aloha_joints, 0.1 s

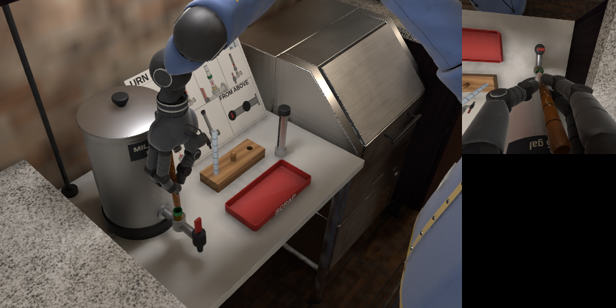R joints 132 3 -112 98 -60 37 114, 678 191 209, 2 7 -100, 29 95 7, 1, tips 0 -11 176, 15 12 178, -15 14 178. Torso joints 456. Camera 264 761 891, 33 -67 -66, -90 -44 -1
[2.299, 0.060, -1.958, 1.704, -1.052, 0.646, 1.998, 0.01, 0.000, -0.011, 0.176, 0.015, 0.012, 0.178, -0.015, 0.014, 0.178, 0.456]

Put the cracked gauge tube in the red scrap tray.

[2.316, 0.056, -1.972, 1.692, -1.068, 0.710, 1.906, 0.00, 0.000, -0.005, 0.174, 0.015, 0.009, 0.177, -0.015, 0.009, 0.176, 0.456]
